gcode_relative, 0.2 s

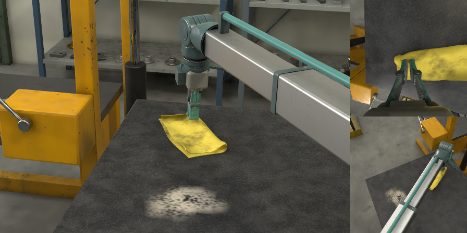R 895 566 912, 9 4 -99, -92 -38 -10, 5. Base. Camera -442 364 1547, 89 17 -43, 19 -98 1

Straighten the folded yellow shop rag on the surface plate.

G91 G1 X-1.0 Y-1.0 Z-4.3 A0.0 B0.0 C0.0 S7.3
